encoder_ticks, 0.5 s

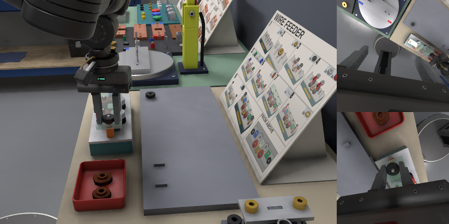R joints 65 61 -85 129 -85 -21 94, 346 -365 95, 0 -1 -100, -89 46 0, 29. L joints 141 -4 -119 96 -51 48 -167, 457 -10 447, 0 0 -100, 0 -100 0, 110. Torso joints 864. Camera 196 -1110 504, 33 82 -47, 93 -38 -2
2783,2740,1077,3517,1085,1813,3122,29,3657,2005,693,3138,1471,2592,151,110,864

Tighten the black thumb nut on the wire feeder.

2783,2740,1077,3516,1085,1813,3120,45,3657,2004,693,3137,1471,2593,151,110,864
